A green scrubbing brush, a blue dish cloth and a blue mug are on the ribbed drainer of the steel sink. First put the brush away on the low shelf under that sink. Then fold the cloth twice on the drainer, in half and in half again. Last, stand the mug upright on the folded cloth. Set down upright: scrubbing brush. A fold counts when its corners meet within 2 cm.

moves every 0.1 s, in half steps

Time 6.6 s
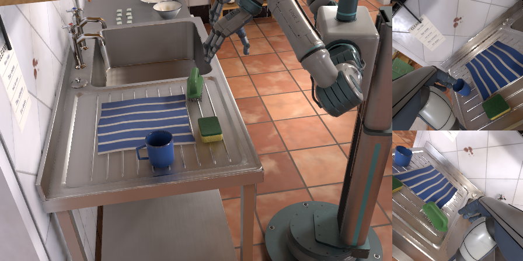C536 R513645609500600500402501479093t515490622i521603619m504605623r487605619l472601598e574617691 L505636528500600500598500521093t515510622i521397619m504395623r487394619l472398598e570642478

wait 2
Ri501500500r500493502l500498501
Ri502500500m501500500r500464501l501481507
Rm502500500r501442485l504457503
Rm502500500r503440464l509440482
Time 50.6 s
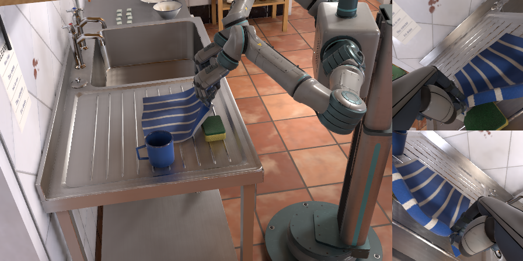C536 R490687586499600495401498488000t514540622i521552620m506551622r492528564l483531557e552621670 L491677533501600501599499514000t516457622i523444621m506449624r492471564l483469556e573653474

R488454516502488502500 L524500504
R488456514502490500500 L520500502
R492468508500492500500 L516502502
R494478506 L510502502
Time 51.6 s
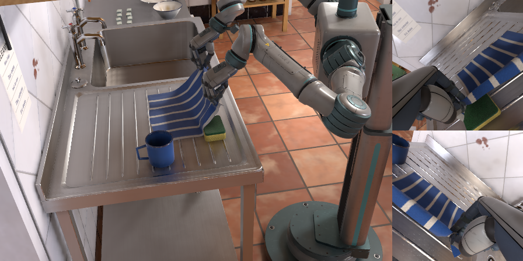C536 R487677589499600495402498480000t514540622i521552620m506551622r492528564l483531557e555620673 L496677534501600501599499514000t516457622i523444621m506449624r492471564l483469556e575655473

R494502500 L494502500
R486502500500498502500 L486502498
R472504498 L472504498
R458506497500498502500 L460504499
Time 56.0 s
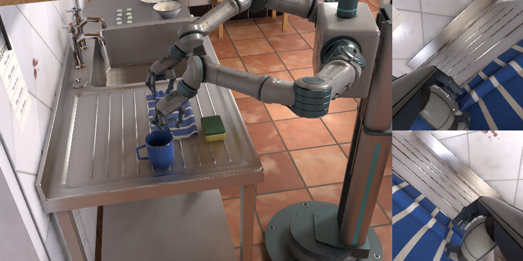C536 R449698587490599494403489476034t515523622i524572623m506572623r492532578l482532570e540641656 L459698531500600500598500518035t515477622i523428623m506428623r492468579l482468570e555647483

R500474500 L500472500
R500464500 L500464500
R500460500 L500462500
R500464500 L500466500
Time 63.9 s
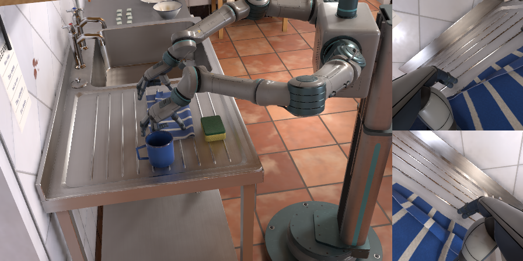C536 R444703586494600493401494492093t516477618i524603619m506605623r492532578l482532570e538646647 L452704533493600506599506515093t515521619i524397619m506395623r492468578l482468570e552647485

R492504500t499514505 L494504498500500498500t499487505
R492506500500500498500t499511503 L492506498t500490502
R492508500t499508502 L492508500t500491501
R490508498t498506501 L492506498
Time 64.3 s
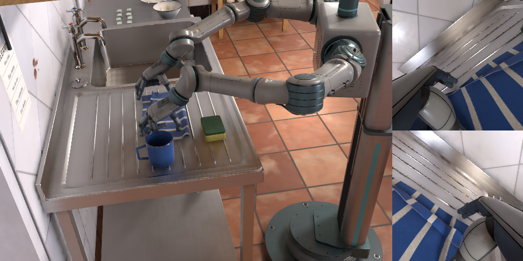C536 R443703586496600493400495492093t516489622i524603619m506605623r492532578l482532570e538647645 L451704533494600506599505515093t516511621i524397619m506395623r492468578l482468570e551646486

R490506498t498505501 L490506498500500500500t499494501
R490508498500500500500t498505501 L490506498
R490508500 L492506498
R490506500 L492506498500500500500t499498501
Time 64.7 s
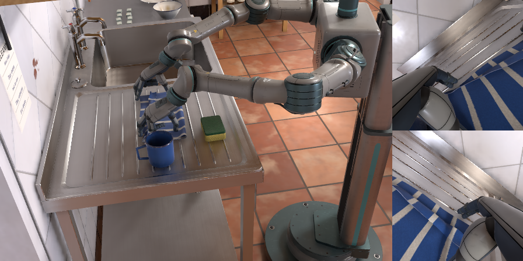C536 R441703585497600492400496492093t515490622i524603619m506605623r492532578l482532570e538649643 L450703533495600506599504515093t516508622i524397619m506395623r492468578l482468570e550646487

R490506500 L490506498
R490506500500500500500 L490506498
R490506500 L492506496t499497501
R490506498 L492504496
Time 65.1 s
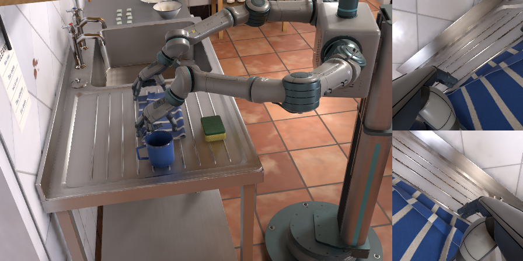C536 R440703585497600492400496492093t515490622i524603619m506605623r492532578l482532570e538650640 L448704533495600507599504515093t516510622i524397619m506395623r492468578l482468570e549646487

R490504498 L492506496
R492506500t499503501 L492506498
R494506500 L494506498t498497500
hold
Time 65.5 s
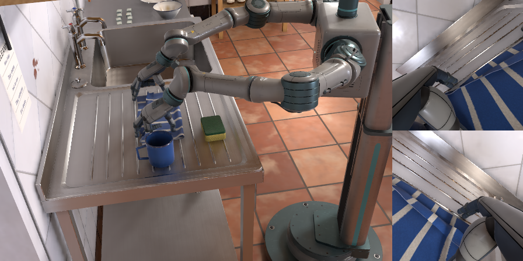C536 R439703585497600492400496492093t515490622i524603619m506605623r492532578l482532570e538651639 L447704533495600507599504515093t516510622i524397619m506395623r492468578l482468570e548645488

L496506498500500500500
hold
hold
hold
R498496500
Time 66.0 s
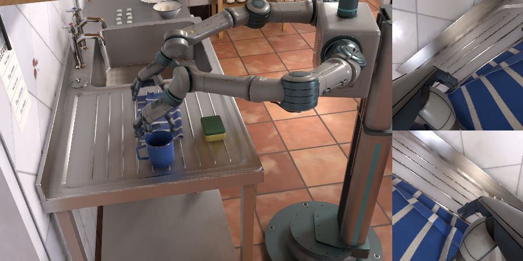C536 R439703585497600492400497492093t515490622i524603619m506605623r492532578l482532570e538651639 L447704533495600507599504515093t515509622i524397619m506395623r492468578l482468570e548645488

R496490500500500506500 Lt498498501
R496480500500500508500t499501500 Lt498499501
R500472500500500508500t500498500
R500474500500500508500t501497499 Lt498498500
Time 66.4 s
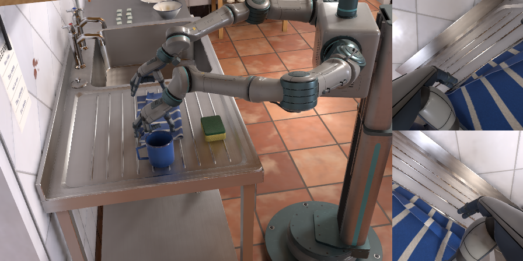C536 R439698585492599492401491492093t514491623i524603619m506605623r492532578l482532570e538648641 L447704533496600507599503515093t515510622i524397619m506395623r492468578l482468570e548645488

R500480498500500506500
hold
R498498500 Lt498499500
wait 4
Lt499499500
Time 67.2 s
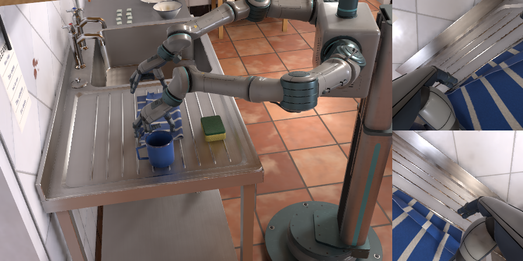C536 R439696585490599492401490492093t515490622i524603619m506605623r492532578l482532570e538646643 L447704533495600507599503515093t514510622i524397619m506395623r492468578l482468570e548645488

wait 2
Rt500513500i500489503m500489500
R502502502
R504500504t500512500i500490503m500489500
R506498506502498500500t500512500i500491502m500489500 Lt500499501
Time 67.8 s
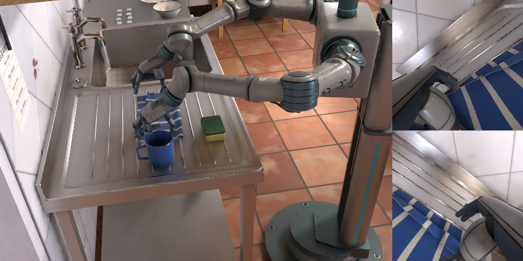C536 R439696586490599492401489492076t515502622i524593622m506594623r492532578l482532570e538646644 L447704533496600507599503515093t514510622i524397619m506395623r492468578l482468570e548645488

R508500506t500511500i500483501m500489500
R510500506502498500500t500509500i500488500m500489499
R508500508t500506500i500491500m500488500
R508498508502498498500t500505500i500492500m500488500
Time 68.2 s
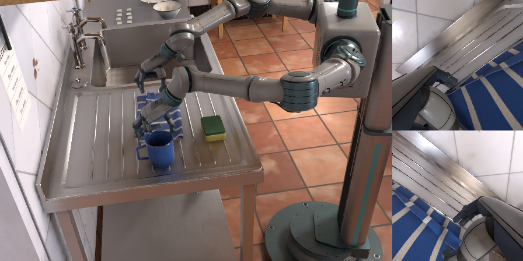C536 R441696587490599493401489490050t515514622i524578623m506580623r492532578l482532570e539644647 L447704533496600507599503515093t515510622i524397619m506395623r492468578l482468570e548645488

R508500506502498498500t500505500i500488500m500488500
R510500506t500506500i500492500 Lt500499500
R510500506502498498500t500508500i500493500m500494500
R508498508t500508500i500497500m500496500
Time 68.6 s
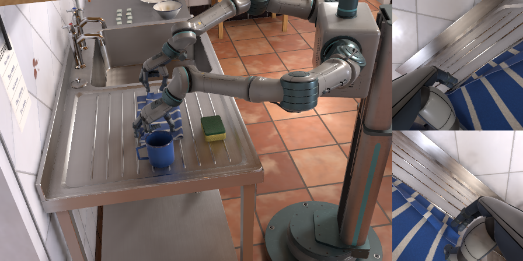C536 R443696589491599495401491489032t515521622i524567623m506568623r492532578l482532570e539642650 L447704533496600507599503515093t515510622i524397619m506395623r492468578l482468570e548645488

R508498506502498500500t500504500i500497500m500499500 Lt500499500
R510500506502498500500t500507498i499495499m500494499r500499498l500500499
R510500508t500505500i500500499m500499500r499500500l500501500 Lt500499500
R508500508502498498500t500506498i500498499m500497499r500500499l501500500
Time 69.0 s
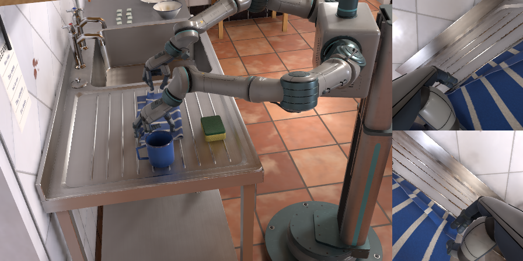C536 R446695591491600496401491488019t515529621i523562623m506563623r492531578l482532570e540640653 L447704532495600507599503515093t515510622i524397619m506395623r492468578l482468570e548645488

R508500506t501511497i499496499m500495498r500499496l501499497
R508500506t500501500i500501501m501500500r500500499l500500501
R506500506502498500500t500503499i499500500m500499499r500499498l500500499
Rt499495502i501504500m500505501r500500502l500501502
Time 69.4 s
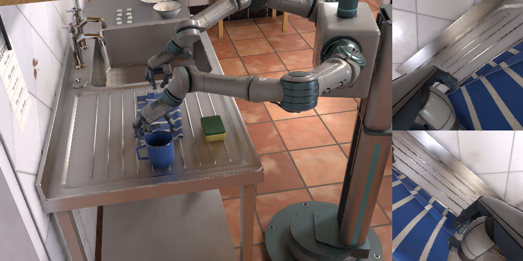C536 R447695592492600497401492486013t516534620i523563623m506562622r491531577l482532569e540639655 L447704533495600507599503515093t515510622i524397619m506395623r492468578l482468570e548645488

R500500500i501503500r500500501l500501502
hold
hold
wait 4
R500504500t500502500
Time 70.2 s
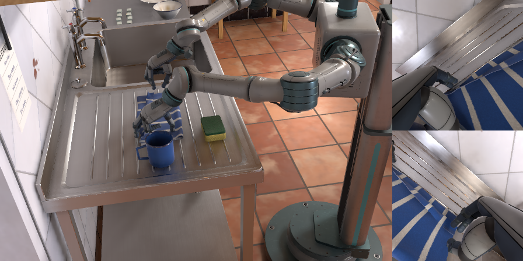C536 R447695592492600497401492486020t515531622i524565623m506565622r492531578l482532570e540639655 L447704532495600507599503515093t515510622i524397619m506395623r492468578l482468570e548645488

R500510502500502500500t501511497i499496499m500496499r500500498l501499499
R498518502498504498500t500503499i499499500m500499500r500500499l501500500
R498526502498504498500t501510497i499496500m500495499r500499497l501500498
R498528502t499496502i500500501m500499501r500500501l500501501 L500504500
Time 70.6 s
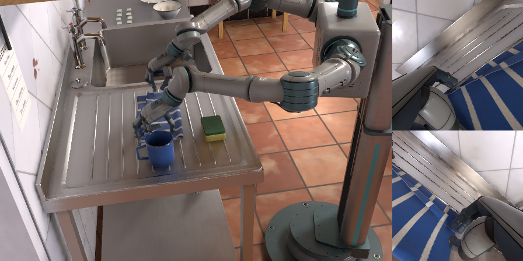C536 R447698592493600496401492488011t516537620i523563623m506563622r492531577l482532569e540641655 L447704532495600507599503515093t515510622i524397619m506395623r492468578l482468570e548645488

R498524500500502500500t500502500i500499500m500498500r499500500l500500501
R498518500t501509497i500495498m500495498r500499497l501499498
R500510500500502500500t500496501i500499500m500501500r500501500l500500501
Rm500502501r500500501
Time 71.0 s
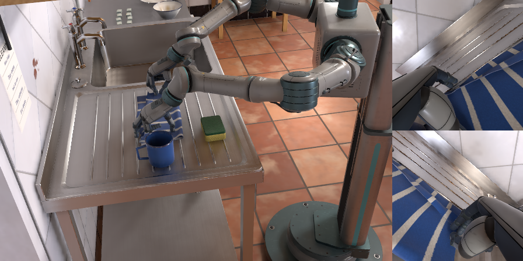C536 R447702593493600496401492489002t516542619i523559622m506559621r491531576l482532568e540642655 L447704533495600507599503515093t515510622i524397619m506395623r492468578l482468570e548645488

R500504500r500501502
hold
R500506500
hold
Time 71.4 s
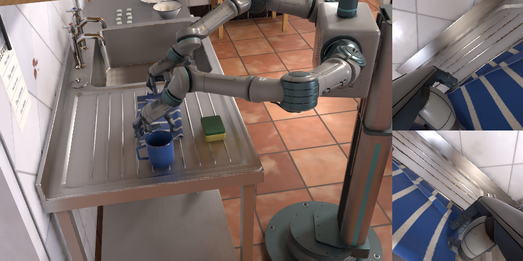C536 R447703593493600496401492489012t515534621i523562623m506562623r491532578l481532570e540642655 L447704533495600507599504515093t515510622i524397619m506395623r492468578l482468570e548645488

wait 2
R498504500t499492501i500506500m500506500
R494504500500500498500t500477500i501519500m500518500
R492504498500500496500t500461498i500526500m500524500
R492506498t500448494i500534496m500532501
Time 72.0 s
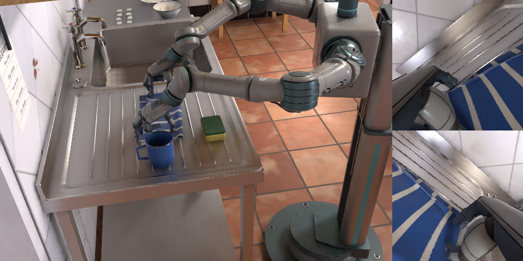C536 R446702593494600496401493489046t515517622i524579624m506578623r491532578l481532570e539643654 L447704533495600507599504515093t515510622i524397619m506395623r492468578l482468570e548645488

R492508498500500496500t501453492m500527500
R490508498t501469491i500515496
R488502498t501486494
R490498498500500500500t500509504
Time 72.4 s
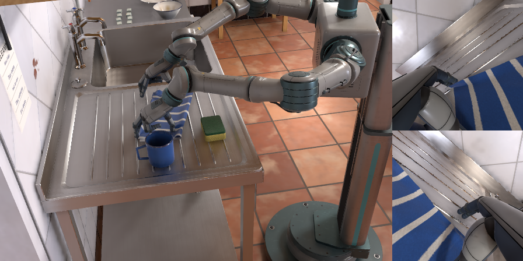C536 R445703592496600496401495489093t516470613i524603619m506604623r491532578l481532570e539645651 L447704533496600507599503515093t515510622i524397619m506395623r492468578l482468570e548645488

R490500500t500517508
R492504500t499518507
R492504498500500502500
R490506498t500509502
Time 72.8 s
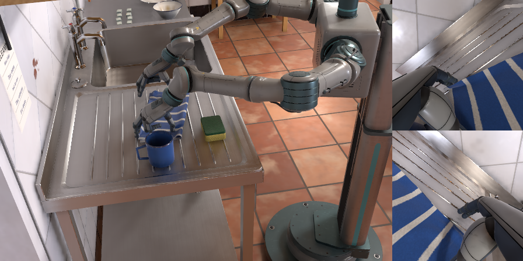C536 R443703592496600496401495489093t516486621i524604619m506605623r491532578l481532570e538646650 L447704533495600507599504515093t515510622i524397619m506395623r492468578l482468570e548645488

R490508500t500507501
R490508500t499506501
R488508500502500500500t499505501
R488508498
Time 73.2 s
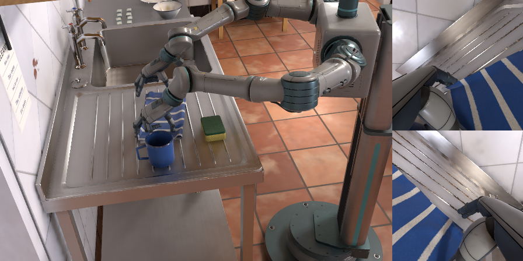C536 R441703592496600497401496489093t516491622i524604619m506605623r491532578l481532570e538647647 L447704533495600507599504515093t515510622i524397619m506395623r492468578l482468570e548645488

R488508498500500500500
R488506500500500498500
R488506500
R488506498
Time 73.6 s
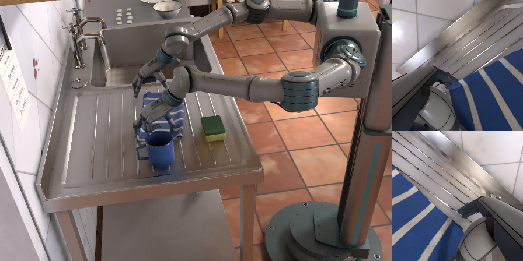C536 R439703592498600497401498489093t515491622i524604619m506605623r491532578l481532570e538649644 L447704533495600507599504515093t515510622i524397619m506395623r492468578l482468570e548645488

R490504498t499502501
R490504498
R490506498
R490506498t500502500
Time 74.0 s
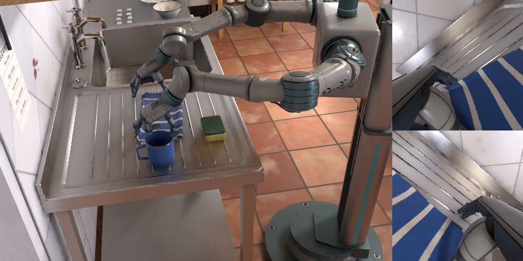C536 R438703591498600497401498489093t514490622i524604619m506605623r491532578l481532570e538651641 L447704533495600507599504515093t515510622i524397619m506395623r492468578l482468570e548645488

R490506500
R488506500
R488504498
R488506498
